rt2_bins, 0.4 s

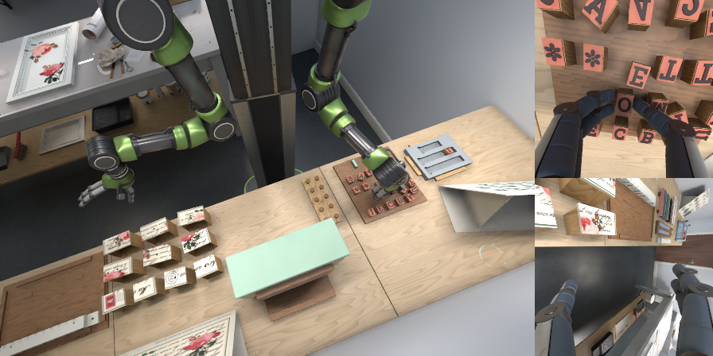R 218 -595 1082, 26 -72 -65, 22 -61 76, 126, tips 0 -75 146, 12 74 147, -12 74 147. L 298 403 890, 1 -3 -100, -24 97 -3, 24, tips 0 21 145, 12 -20 147, -12 -20 147. Base. Camera 611 -22 1799, -46 -2 -89, 15 98 -10

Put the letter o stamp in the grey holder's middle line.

0 128 128 128 128 128 128 0 128 128 128 128 128 128 128 128 128 128 128 128 128 128 128 248 128 124 126 128 131 127 128 131 127 128 128 128
